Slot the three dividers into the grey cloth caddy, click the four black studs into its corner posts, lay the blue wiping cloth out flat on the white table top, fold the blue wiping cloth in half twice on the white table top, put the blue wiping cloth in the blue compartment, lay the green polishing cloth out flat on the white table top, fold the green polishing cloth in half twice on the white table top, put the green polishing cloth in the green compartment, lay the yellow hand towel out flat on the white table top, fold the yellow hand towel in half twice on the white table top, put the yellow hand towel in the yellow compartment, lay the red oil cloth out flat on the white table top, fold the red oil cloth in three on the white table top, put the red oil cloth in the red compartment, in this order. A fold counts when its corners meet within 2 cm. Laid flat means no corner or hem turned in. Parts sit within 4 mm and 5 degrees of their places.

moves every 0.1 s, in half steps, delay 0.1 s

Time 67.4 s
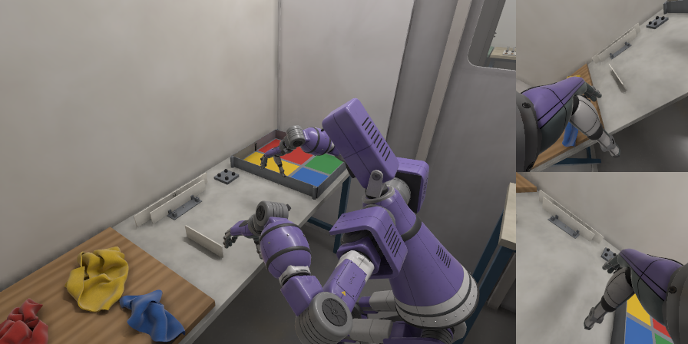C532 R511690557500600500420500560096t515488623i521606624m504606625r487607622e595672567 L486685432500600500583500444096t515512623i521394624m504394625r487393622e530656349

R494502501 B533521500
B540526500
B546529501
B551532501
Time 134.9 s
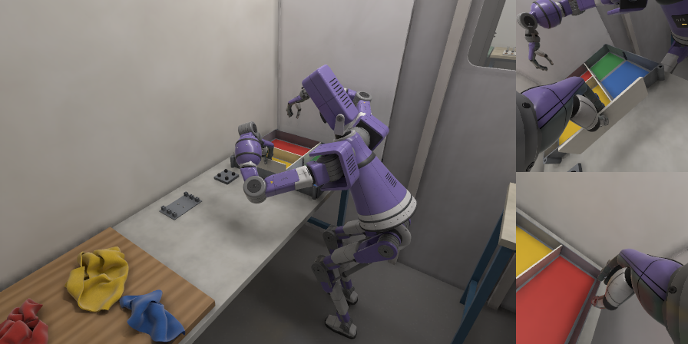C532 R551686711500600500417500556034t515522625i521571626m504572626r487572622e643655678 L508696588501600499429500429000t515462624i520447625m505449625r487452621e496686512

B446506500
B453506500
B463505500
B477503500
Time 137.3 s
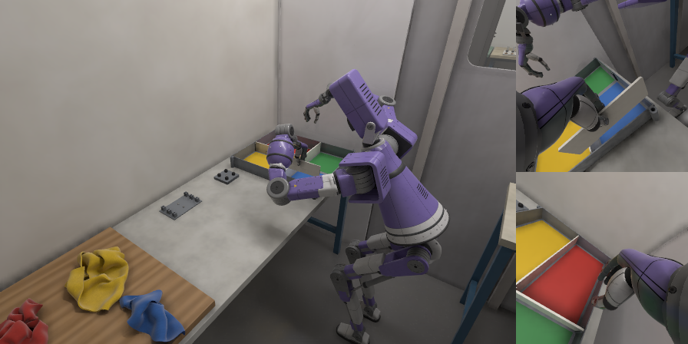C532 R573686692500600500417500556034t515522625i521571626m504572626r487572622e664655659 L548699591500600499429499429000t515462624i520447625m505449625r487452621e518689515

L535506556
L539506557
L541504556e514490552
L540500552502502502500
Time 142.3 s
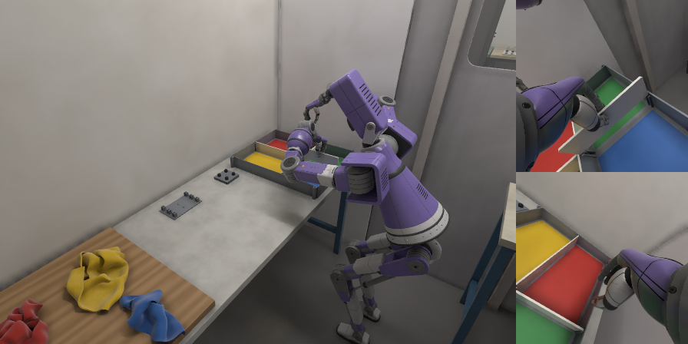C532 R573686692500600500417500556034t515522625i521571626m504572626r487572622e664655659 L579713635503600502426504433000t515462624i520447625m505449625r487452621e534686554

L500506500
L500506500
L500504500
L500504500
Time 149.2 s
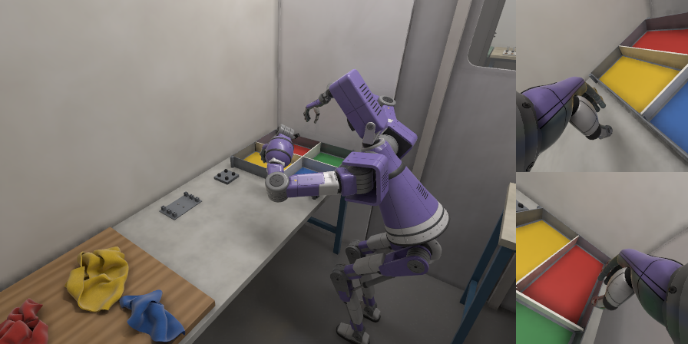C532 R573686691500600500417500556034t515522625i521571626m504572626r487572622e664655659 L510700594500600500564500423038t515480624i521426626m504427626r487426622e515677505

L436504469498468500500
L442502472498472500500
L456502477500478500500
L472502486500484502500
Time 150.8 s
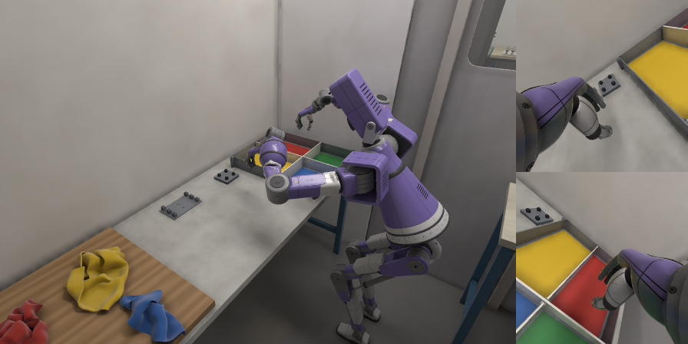C532 R560689670500600500412500548037t515521625i522573626m504573626r487574622e657652660 L495701587499600500582500443039t515480624i521426626m504426626r487426622e515676501

R460512431498490500500t500499500i499501500m500501500r500501500
R460514433500492500500e458484497
R464514438500492500500i500501500
R470510449500494500500
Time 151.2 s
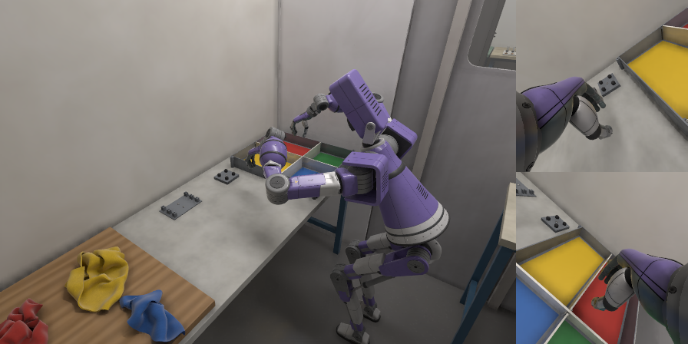C532 R551692655500600500409500542039t515520625i521574626m504574626r487575622e649650660 L495701587500600500582500443039t515480624i521426626m504426626r487426622e515677501

R476506464500496500500
R486504483
R497502497498498500500
hold
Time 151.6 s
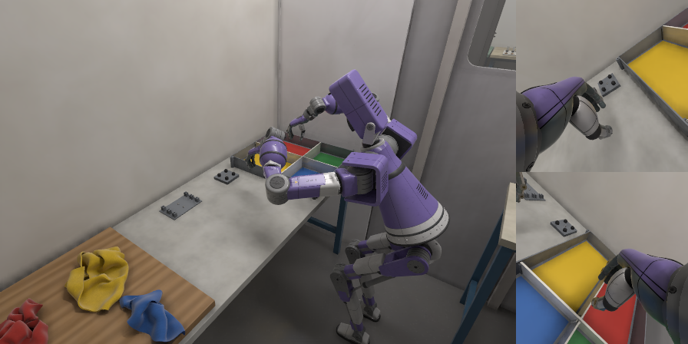C532 R547693649500600500408500540039t515520625i521574626m504574626r487575622e642649659 L495701587499600500582500443039t515480624i521426626m504426626r487426622e515677501

R500500500500500500500
hold
R500500500
B501500500
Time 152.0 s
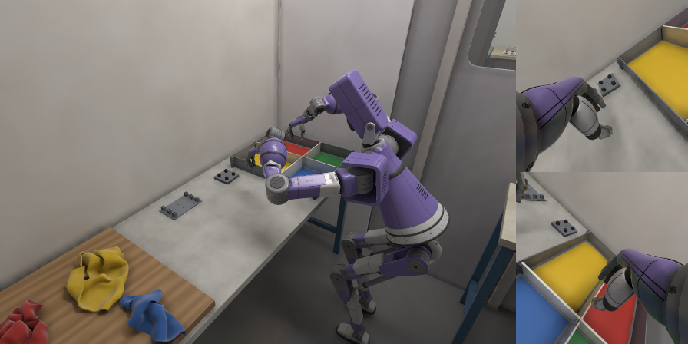C532 R547693649500600500408500540039t515520625i521574626m504574626r487575622e642649659 L495701587499600500582500443039t515480624i521426626m504426626r487426622e515677501

B508498500
B522496500
B536493500
L493506506500500498500 B547491500
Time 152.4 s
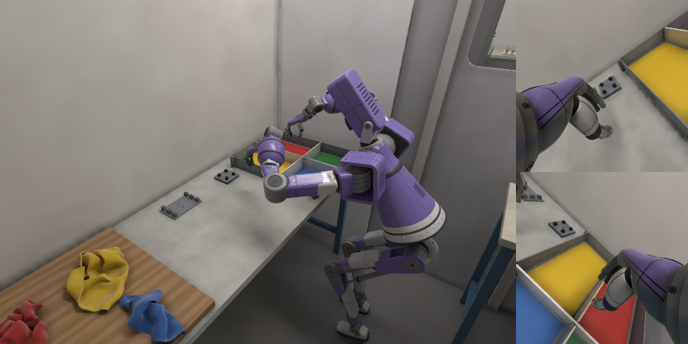C532 R543693653500600500408500540039t515520625i521574626m504574626r487575622e640649662 L491700591499600500582501443039t515480624i521426626m504426626r487426622e512677504

B554489500
B556489500
B554490500
B547491499
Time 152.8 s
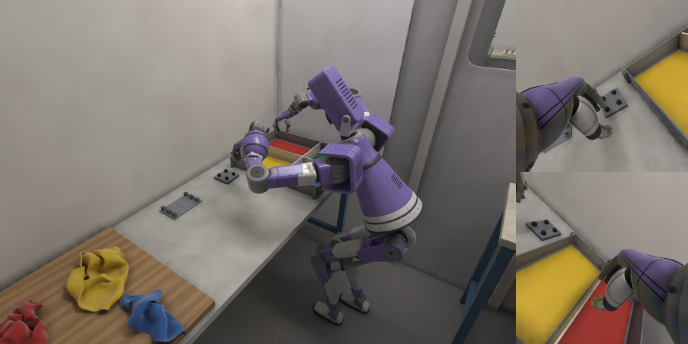C532 R526693671500600500408500540039t515520625i521574626m504574626r487575622e624649679 L474701608500600500582500443039t515480624i521426626m504426626r487426622e496677520

B535493499
B520496500
hold
hold
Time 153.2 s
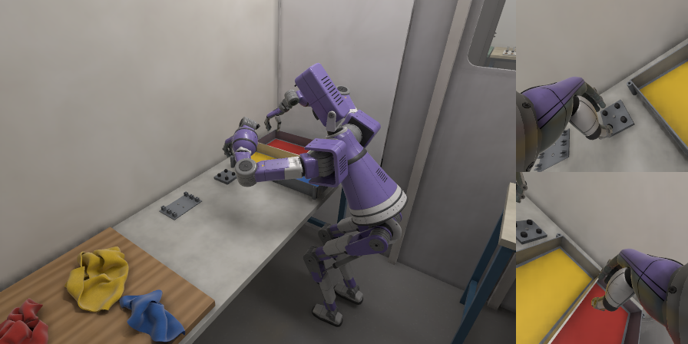C532 R516694681500600500408500540039t515520625i521574626m504574626r487575622e612649690 L464701619500600500582500443039t515480624i521426626m504426626r487426622e484677532

hold
hold
hold
hold
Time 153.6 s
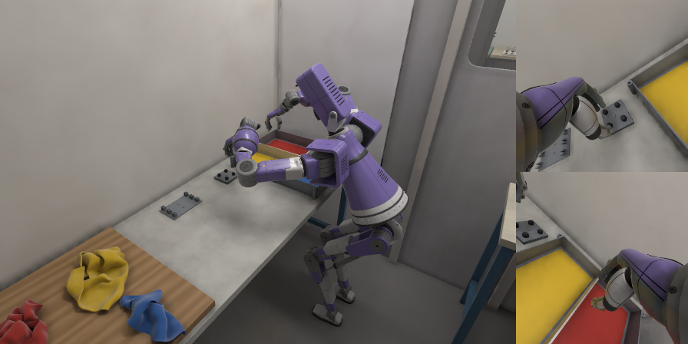C532 R517693680500600500408500540039t515520625i521574626m504574626r487575622e613649690 L465701618500600500582500443039t515480624i521426626m504426626r487426622e485677531

hold
L492508500
L480516502
L466524505500502500500
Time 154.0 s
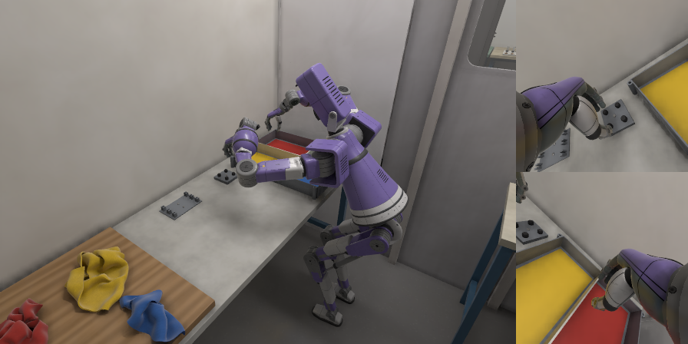C532 R517693680500600500408500540039t515520625i521574626m504574626r487575622e613649690 L463702618500600500582500443039t515480624i521426626m504426626r487426622e485677531

L457530508
L456534506500502500500
L460532505500502500500
L461532507500502500500
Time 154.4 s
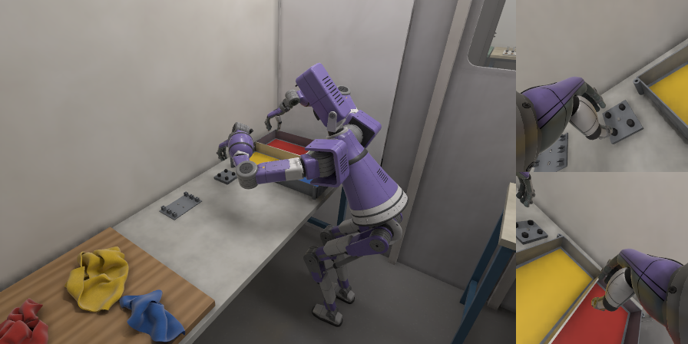C532 R517693680500600500408500540039t515520625i521574626m504574626r487575622e613649690 L454709619500600500581500442039t515480624i521426626m504426626r487426622e485680532

L459532507500502502500m500501500
L457530510500502502500
L459528511500502500500
L467526509
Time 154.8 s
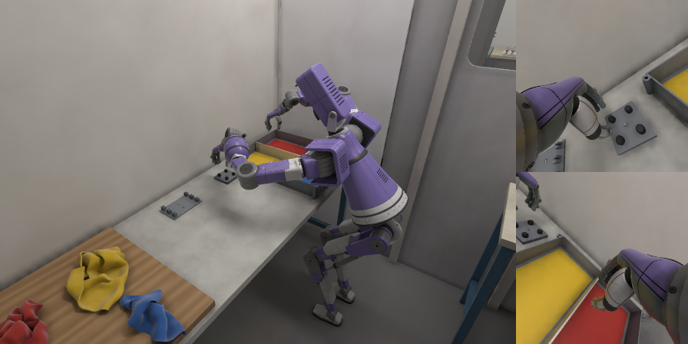C532 R517693680500600500408500540039t515520625i521574626m504574626r487575622e613649690 L445715621500600499580499440039t515480624i521426626m504426626r487426622e485682535

L477520505502502502500
L486510503
L496502501
hold
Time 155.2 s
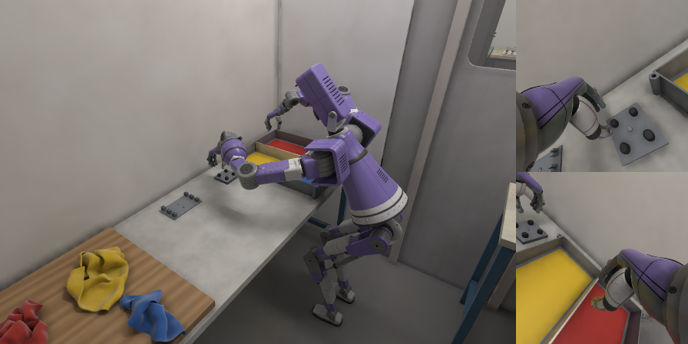C532 R517693680500600500408500540039t515520625i521574626m504574626r487575622e613649690 L441719622500600500580500439038t515480624i521426626m504427626r487426622e486684537

hold
L498510502
L499522504
L497532505
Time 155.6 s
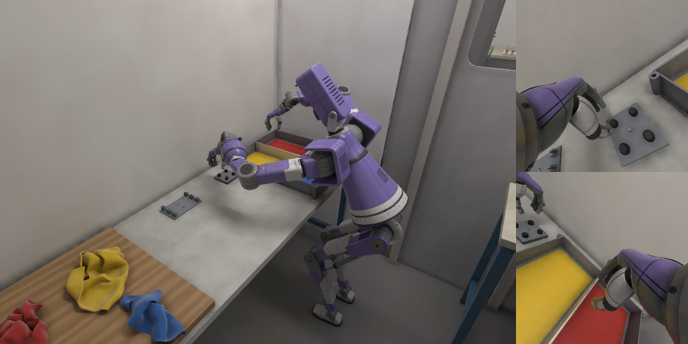C532 R517693680500600500408500540039t515520625i521574626m504574626r487575622e613649690 L441720622500600500580500439038t515480624i521426626m504427626r487426622e486684537

L497536503e501508504
L497532503
L498528500
L500526500
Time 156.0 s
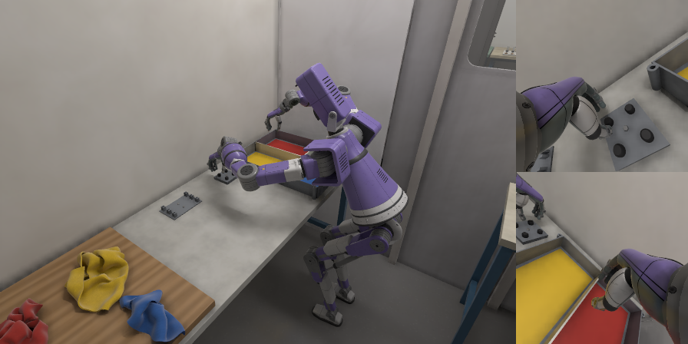C532 R517693680500600500408500540039t515520625i521574626m504574626r487575622e613649690 L440728623500600500580500439038t515480624i521426626m504427626r487426622e486686538

L500526500
L500520500
L500514502
L500508500
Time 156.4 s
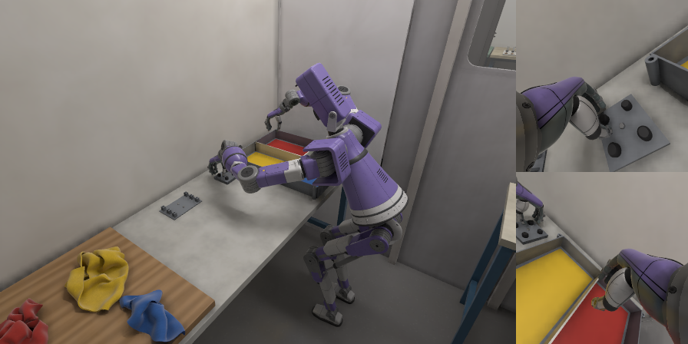C532 R517693680500600500408500540039t515520625i521574626m504574626r487575622e613649690 L440732623500600500580500439038t515480624i521426626m504427626r487426622e487689538

hold
L500500500
hold
Lt500498500i500503500m500503500r500503500
L500500498t500497500m500501500r500505500
L499502496t501485497i500508498m500504498r500504500
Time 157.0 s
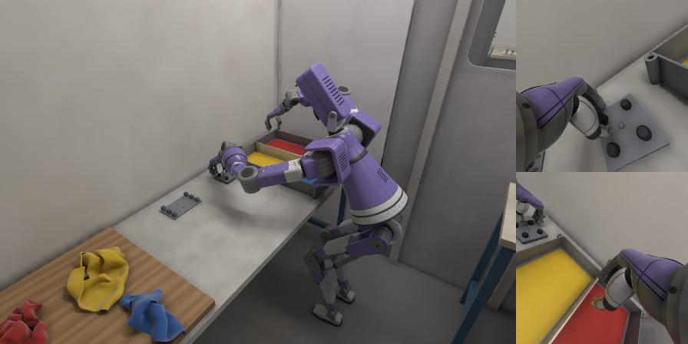C532 R517693680500600500408500540039t515520625i521574626m504574626r487575622e613649690 L440733623500600500580500439038t515480624i521427626m504427626r487426622e487689538

Lt500497500i500502500m500502500
Lt501492498i500506499m500504499
Lt500505502i500498501m500500501
Lt500504501
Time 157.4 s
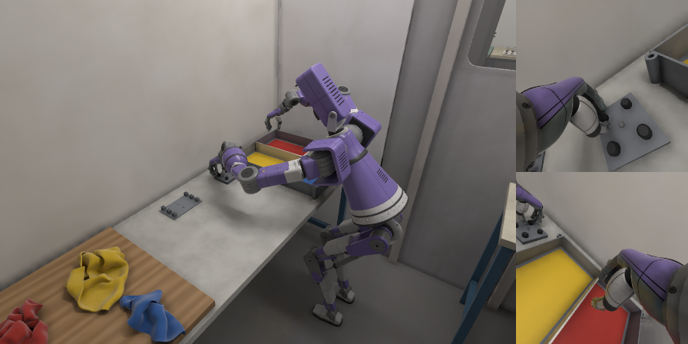C532 R517693680500600500408500540039t515520625i521574626m504574626r487575622e613649690 L440733623500600500580500439023t515471623i521433625m504431625r487430622e487690537

Lt500503502i500500501m500501501r500503500
Lt500496500i500504500m500505500r500505500
Li500505500r500505500
Lt500494500i500506500m500506500r500505500
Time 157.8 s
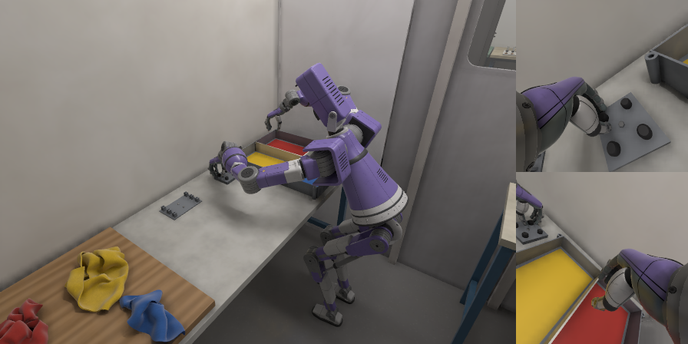C532 R517693680500600500408500540039t515520625i521574626m504574626r487575622e613649690 L440733623500600500580500439023t515472625i521434625m504434625r487434622e487690537

Lt500496500i500505500m500505500r500505500
Lt500496500i500506500m500505500r500505500
Li500506500m500506500r500505500
Lt500499500i500501500m500501500r500506500
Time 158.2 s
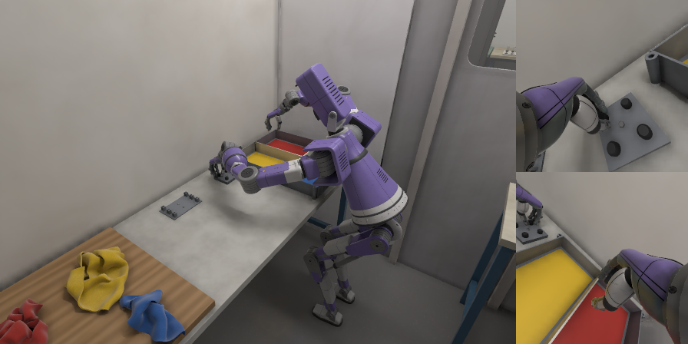C532 R517693680500600500408500540039t515520625i521574626m504574626r487575622e613649690 L440733623500600500580500439014t515469625i521440626m504439626r487440622e487689537

Lt501489497i500505498m500502499
Lt502479493i499509496m500505497
Lt502473489i499514494m500508496
Lt502476490
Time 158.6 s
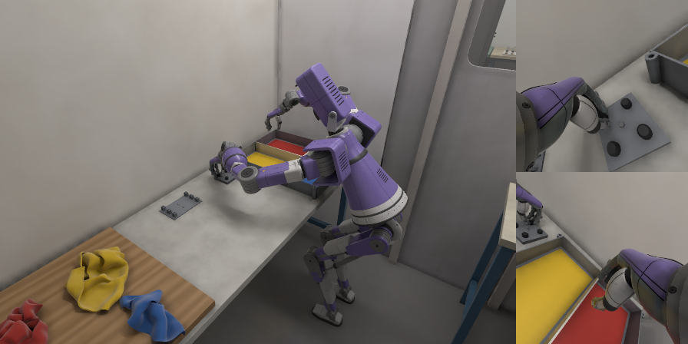C532 R517693680500600500408500540039t515520625i521574626m504574626r487575622e613649690 L440733623500600500580500439011t516466624i521441625m504439626r487445622e487689537

Lt501483494i499511496r500502500
Lt501485495
hold
hold
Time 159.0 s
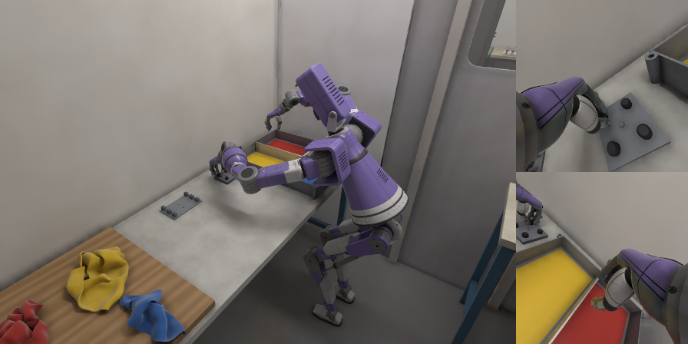C532 R517693680500600500408500540039t515520625i521574626m504574626r487575622e613649690 L440733623500600500580500439010t516465624i521441625m503439626r487446622e487690537

L500496500
L502492500
L502488500
L502486498
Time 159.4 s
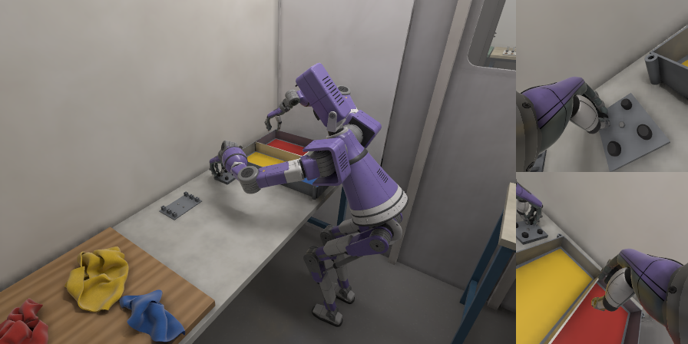C532 R517693680500600500408500540039t515520625i521574626m504574626r487575622e613649690 L440732623500600500580500439010t516466624i521441625m503439626r487447622e487689537

L502484498
L502484500
L500484502t500483495
L499482504
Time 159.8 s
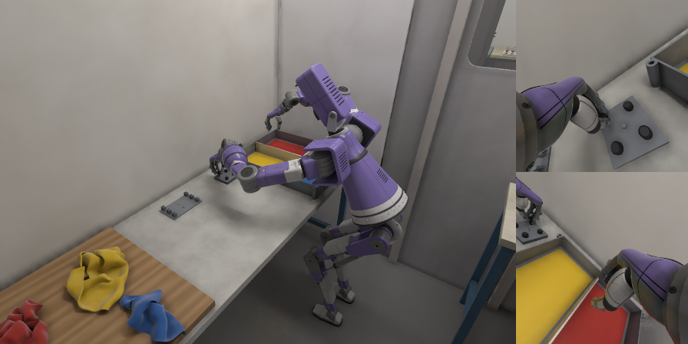C532 R517693680500600500408500540039t515520625i521574626m504574626r487575622e613649690 L441729623500600500580500439010t516466624i521441625m503439626r487447622e486688537

L499472506
L502462508
L504454507
L504454507
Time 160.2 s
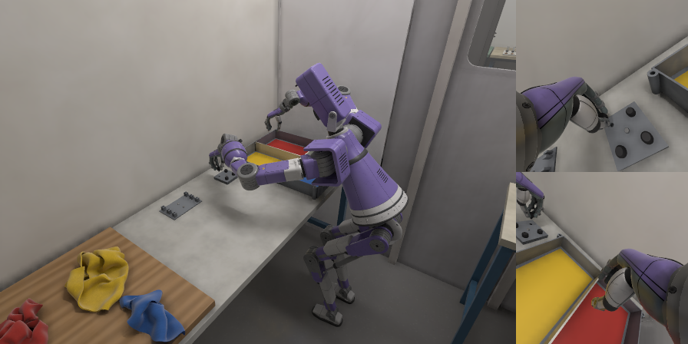C532 R517693680500600500408500540039t515520625i521574626m504574626r487575622e613649690 L441722624500600500580500440010t515466625i521442625m503439626r487447622e486686538

L503464505
L503474503e497480505
L502488502
hold
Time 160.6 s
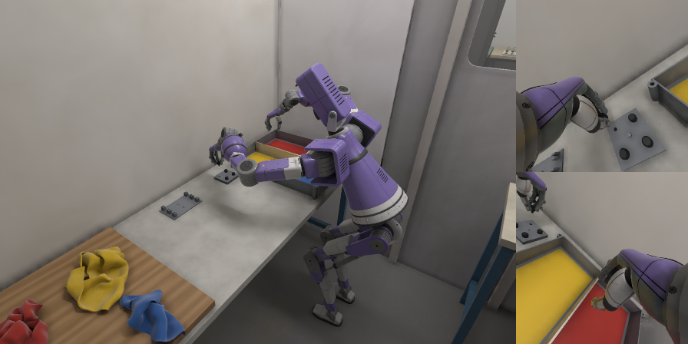C532 R517693680500600500408500540039t515520625i521574626m504574626r487575622e613649690 L441715625500600500580500439010t515466625i521442625m503439626r487447622e485682540

hold
hold
L507498513
L512496526
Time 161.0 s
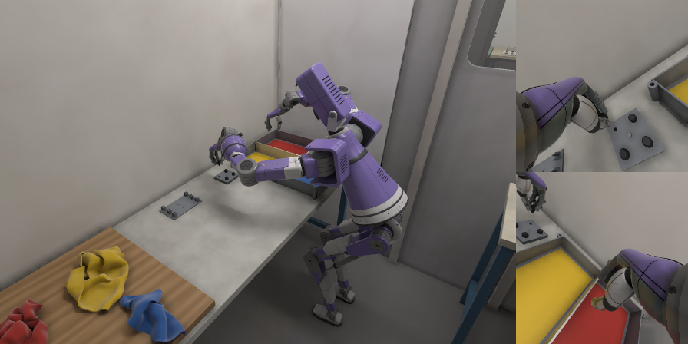C532 R517693680500600500408500540039t515520625i521574626m504574626r487575622e613649690 L442715625500600500580500440010t515466625i521442625m503439626r487447622e485681540

L521498538
L527502549
L529504555
L527504557t500483494i500510497
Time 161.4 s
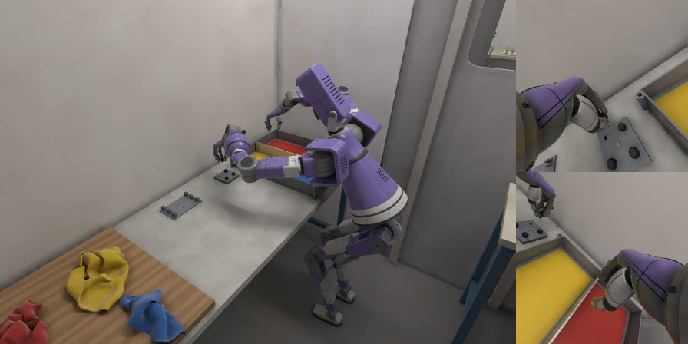C532 R517693680500600500408500540039t515520625i521574626m504574626r487575622e613649690 L446715634500600500580500439010t515466625i521442625m503439626r487447622e486681547

L529502555
L529496549
L529494549
L529494547e512488543
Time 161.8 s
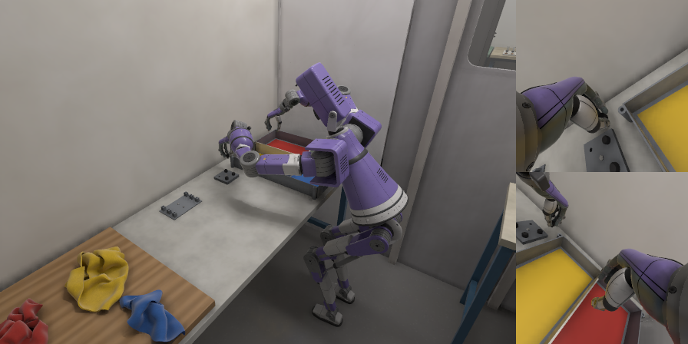C532 R517693680500600500408500540039t515520625i521574626m504574626r487575622e613649690 L453715646500600500580500439010t515466625i521442625m503439626r487447622e488681557

L523498540
L517500529t500482493m501509496
L507502515
Lt500481493i499510496
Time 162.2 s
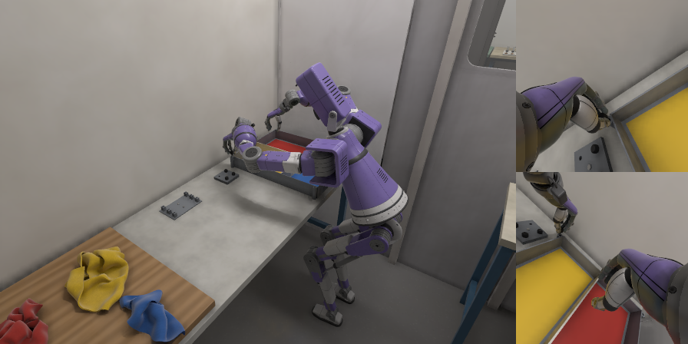C532 R517693680500600500408500540039t515520625i521574626m504574626r487575622e613649690 L457714654500600500580500439010t515466624i521442625m503439626r487447622e491679565

L500500500
Lt501480492i499511496m501510496
Lt501479492
hold
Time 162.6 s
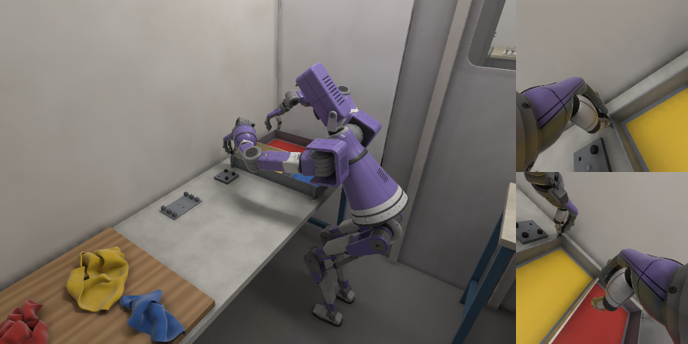C532 R517693680500600500408500540039t515520625i521574626m504574626r487575622e613649690 L457714654500600500580500439010t515466624i521442625m503439626r487447622e491679565

L498500502i499512495
L499502504t501478491m501511495
L499504504
L498506502t502477491
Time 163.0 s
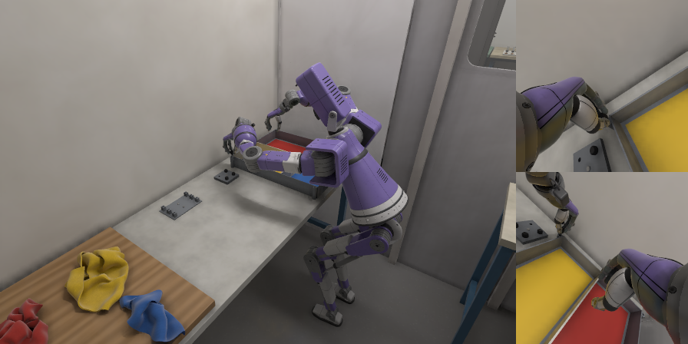C532 R517693680500600500408500540039t515520625i521574626m504574626r487575622e613649690 L457715654500600500580500439010t514465624i521443625m503439626r487447622e491679566

L498506502
L500506500t502478491
L500506500
L498506500
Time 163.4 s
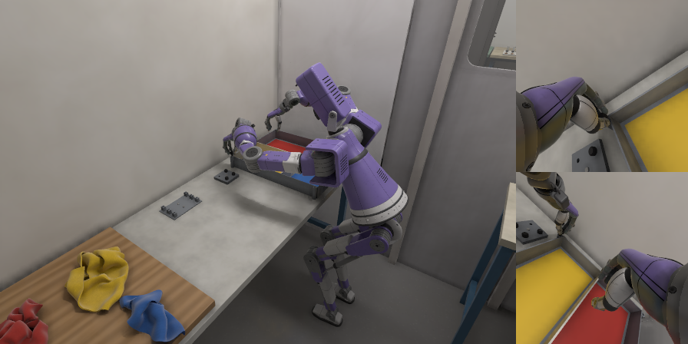C532 R517693680500600500408500540039t515520625i521574626m504574626r487575622e613649690 L457716655500600500580500439009t515465624i521442625m503439626r487447622e491680566

L498508500
L500508500
L500506498
L500506498t502477491i499513495m501512495
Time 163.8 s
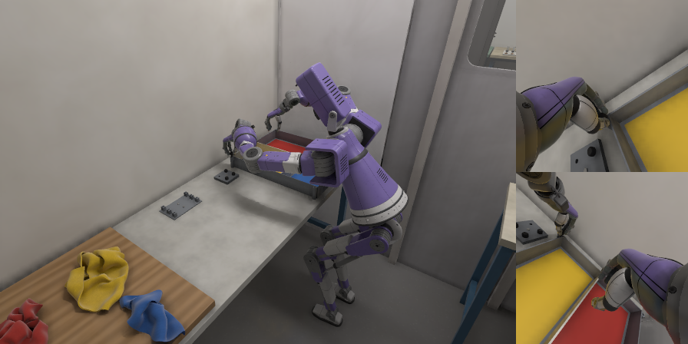C532 R517693680500600500408500540039t515520625i521574626m504574626r487575622e613649690 L457717655500600500580500439009t515465624i521443625m503439626r487447622e492681566

hold
hold
L500504502
hold
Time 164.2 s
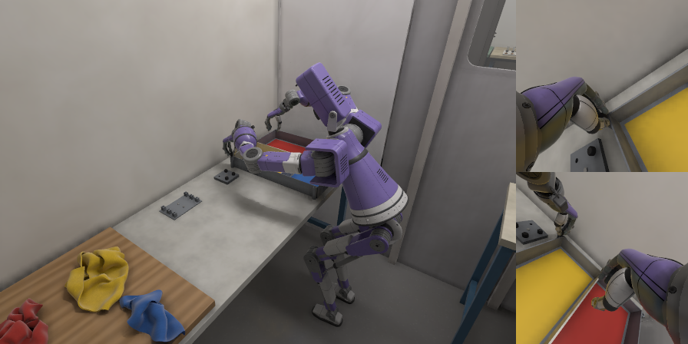C532 R517693680500600500408500540039t515520625i521574626m504574626r487575622e613649690 L456718654500600500580500439009t515465624i522443625m503439626r487447622e491681566

L502504502
L502506502
L502506500
L502506500
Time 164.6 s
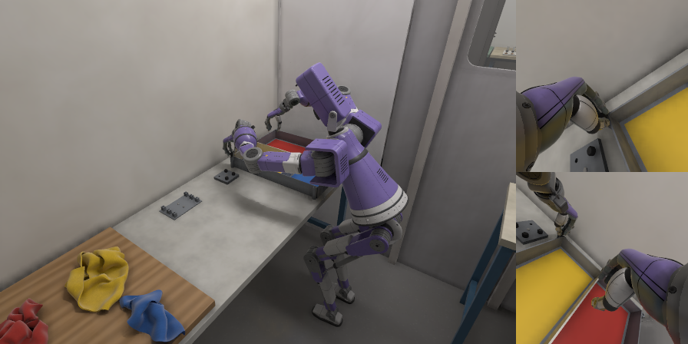C532 R517693680500600500408500540039t515520625i521574626m504574626r487575622e613649690 L457718654500600500580501439009t514465624i522444625m503439626r487447622e492681566

L502508500
L502508502
L502510502
Lt504477490m502513494
